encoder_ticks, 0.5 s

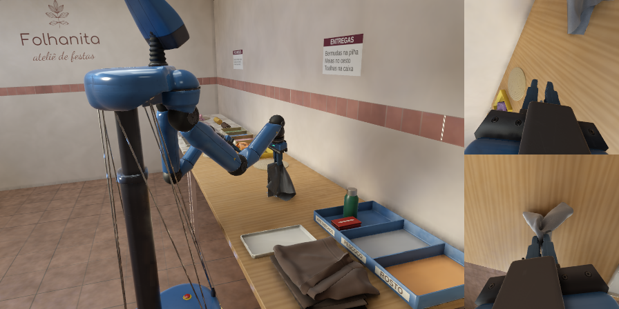R joints -27 40 83 7 -111 16, 599 75 205, 13 19 -97, 26 -95 -16, 10. L joints 30 -8 137 23 -85 -94, 474 339 198, 76 -2 -65, -62 -32 -72, 18. Torso joints 668. Base. Camera -116 -1397 720, 29 92 -28, 95 -31 -4
1743,2507,2990,2128,781,2229,10,2385,1963,3611,2311,1082,982,18,668,0,0,2048

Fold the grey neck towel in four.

1753,2477,3055,2141,789,2124,6,2386,1963,3611,2312,1082,982,18,668,0,0,2048
